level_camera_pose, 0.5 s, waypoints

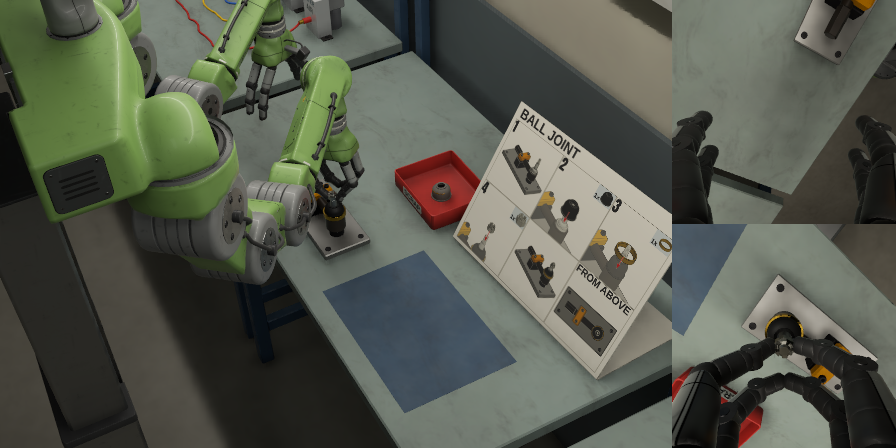R -91 1147 1372, 0 100 -1, -91 0 42, 11, tips 18 -13 145, 18 14 145, -18 5 142, -18 -6 142. L -203 1079 1610, 0 100 0, -64 0 -77, 126, tips 18 74 146, 18 -74 146, -18 -74 147, -18 74 147. Base. Camera 1260, -5 67 74, 100 8 0
R477787593500600499409500542011t500500500i500500500m500500500r500500500 L449770653500600500436500423126t500500500i500500500m500500500r500500500 B500500500

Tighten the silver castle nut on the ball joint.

R479787592500600500432500573000t500513494i499478491m500487494r500513494 Lm500501500
